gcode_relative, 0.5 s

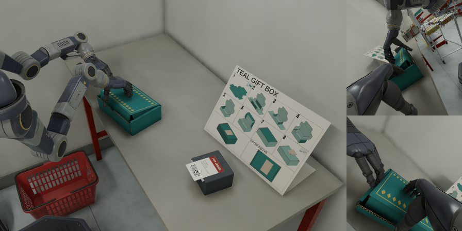R 539 97 899, 11 1 -99, 99 7 11, 96, tips 11 -25 117, 21 88 125, 4 91 124, -12 84 122, -28 85 109. L 538 253 866, 0 -35 -94, -5 94 -35, 96, tips 15 12 123, 21 -101 125, 4 -106 125, -13 -107 121, -28 -103 103. Base. Camera 21 -927 1774, 47 59 -66, 78 -63 0

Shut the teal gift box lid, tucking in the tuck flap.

T1 G91 G1 X-1.7 Y-0.9 Z-12.4 A-0.5 B2.5 C-0.2 S96.0
T2 G91 G1 X0.0 Y0.0 Z0.0 A0.0 B0.0 C0.0 S86.0
